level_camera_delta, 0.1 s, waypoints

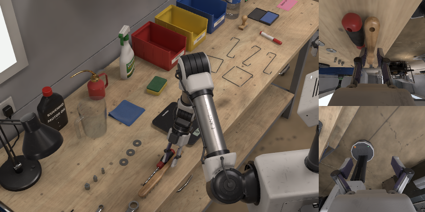R 608 1067 1331, 0 100 0, 99 0 14, 96. L 29 1428 1120, -30 86 -41, 80 -1 -60, 28. Camera 1479, -1 71 71, 100 1 0

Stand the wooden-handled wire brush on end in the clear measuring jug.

R501500499500500500500 L500509498502499499500
